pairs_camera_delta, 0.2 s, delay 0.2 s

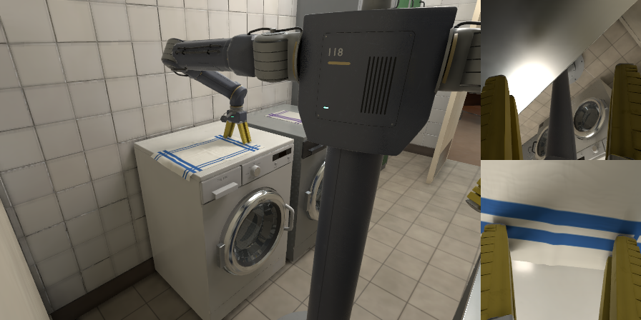R -17 -96 1401, 1 92 39, -70 -27 66, 110. L 289 51 245, 1 92 40, -100 3 -4, 110. Camera 1319, -1 -92 -40

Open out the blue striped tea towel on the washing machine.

R: position x=+37 y=-12 z=+34 rotation rx=+0.1 ry=+0.1 rz=-0.1 grip=-1 | L: position x=+0 y=+0 z=+0 rotation rx=-0.1 ry=+0.0 rz=-0.1
